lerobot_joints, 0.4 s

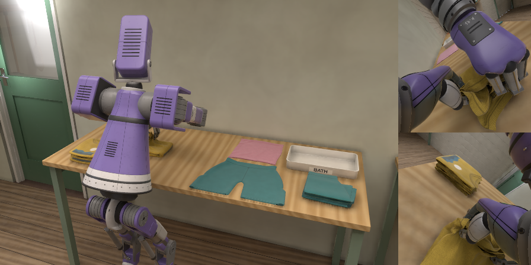R joints 88 2 -89 81 74 -57 -19, 401 179 49, 2 -11 -99, -8 99 -11, 5, tips 16 39 122, 21 59 125, 4 59 124, -13 56 122. L joints 78 49 -68 79 108 -61 -71, 506 182 52, 1 -7 -100, -8 99 -7, 4, tips 16 -40 123, 22 -60 125, 4 -58 125, -12 -54 122. Torso joints 456. Base. Camera -1122 -771 879, 85 34 -39, 37 -93 -1
{"right_j1.pos": 87.5, "right_j2.pos": 2.5, "right_j3.pos": -88.8, "right_j4.pos": 80.5, "right_j5.pos": 74.2, "right_j6.pos": -56.7, "right_j7.pos": -19.4, "right_grip.pos": 5, "right_thumb_x.pos": 16.2, "right_thumb_y.pos": 39.3, "right_thumb_z.pos": 122.2, "right_index_x.pos": 21.3, "right_index_y.pos": 58.6, "right_index_z.pos": 124.8, "right_middle_x.pos": 4.2, "right_middle_y.pos": 59.3, "right_middle_z.pos": 124.1, "right_ring_x.pos": -12.7, "right_ring_y.pos": 55.6, "right_ring_z.pos": 121.7, "left_j1.pos": 77.8, "left_j2.pos": 48.5, "left_j3.pos": -68.3, "left_j4.pos": 79.0, "left_j5.pos": 107.7, "left_j6.pos": -61.3, "left_j7.pos": -70.9, "left_grip.pos": 4, "left_thumb_x.pos": 16.5, "left_thumb_y.pos": -40.2, "left_thumb_z.pos": 123.0, "left_index_x.pos": 21.6, "left_index_y.pos": -60.1, "left_index_z.pos": 125.3, "left_middle_x.pos": 4.0, "left_middle_y.pos": -58.4, "left_middle_z.pos": 125.2, "left_ring_x.pos": -12.3, "left_ring_y.pos": -53.9, "left_ring_z.pos": 121.8, "t1.pos": 455.8, "forward.pos": 0.0, "left.pos": 0.0, "turn_left.pos": 0.0}

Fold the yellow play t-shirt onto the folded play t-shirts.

{"right_j1.pos": 86.0, "right_j2.pos": 0.2, "right_j3.pos": -89.6, "right_j4.pos": 76.2, "right_j5.pos": 73.9, "right_j6.pos": -56.2, "right_j7.pos": -21.2, "right_grip.pos": 0, "right_thumb_x.pos": 17.1, "right_thumb_y.pos": 53.3, "right_thumb_z.pos": 116.6, "right_index_x.pos": 20.1, "right_index_y.pos": 48.4, "right_index_z.pos": 121.2, "right_middle_x.pos": 4.4, "right_middle_y.pos": 55.1, "right_middle_z.pos": 122.4, "right_ring_x.pos": -12.7, "right_ring_y.pos": 55.1, "right_ring_z.pos": 121.6, "left_j1.pos": 76.1, "left_j2.pos": 47.9, "left_j3.pos": -68.0, "left_j4.pos": 76.9, "left_j5.pos": 107.9, "left_j6.pos": -60.7, "left_j7.pos": -73.5, "left_grip.pos": 0, "left_thumb_x.pos": 17.0, "left_thumb_y.pos": -56.4, "left_thumb_z.pos": 116.5, "left_index_x.pos": 19.9, "left_index_y.pos": -48.7, "left_index_z.pos": 121.3, "left_middle_x.pos": 4.4, "left_middle_y.pos": -51.6, "left_middle_z.pos": 122.3, "left_ring_x.pos": -12.3, "left_ring_y.pos": -53.8, "left_ring_z.pos": 121.8, "t1.pos": 455.8, "forward.pos": -0.1, "left.pos": 0.0, "turn_left.pos": 0.0}
